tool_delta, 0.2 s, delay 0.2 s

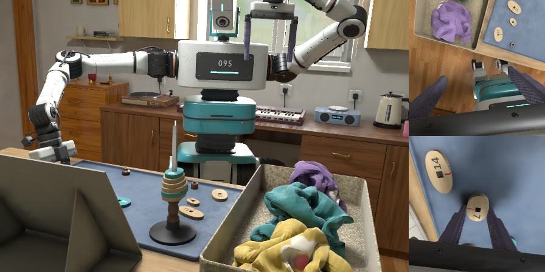R -386 487 1052, 28 95 -14, 47 0 88, 43. L 206 59 1252, 0 100 0, -100 0 -7, 128. Base. Camera 514, 1 25 97, 100 -4 0

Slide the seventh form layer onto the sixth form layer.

R480499454501500503492 L500500500 B500500500
